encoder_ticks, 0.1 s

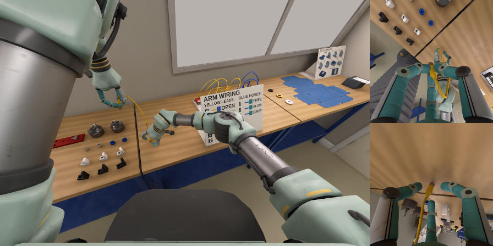R joints 75 -6 -101 61 -115 53 80, 551 203 46, 18 46 -87, -93 38 1, 45, tips 0 -30 146, 26 15 147, -27 15 147. L joints 134 -18 141 90 22 75 -56, 527 281 322, 0 0 -100, 99 11 0, 7, tips 0 14 144, 8 -5 143, -10 -5 143. Torso joints 456. Base. Head 0 46. Camera 108 1 643, 69 0 -72, 0 -100 0
2898,1977,900,2748,741,2649,2954,45,0,-30,146,26,15,147,-27,15,147,3575,1846,3657,3075,2297,2907,1406,7,0,14,144,8,-5,143,-10,-5,143,456,0,0,2048,2049,2570

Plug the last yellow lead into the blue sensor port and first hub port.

2878,1952,906,2687,758,2636,2917,26,0,-22,146,19,11,147,-19,12,147,3576,1846,3657,3075,2297,2907,1406,20,0,-11,127,-19,13,118,16,13,120,456,0,0,2048,2049,2570
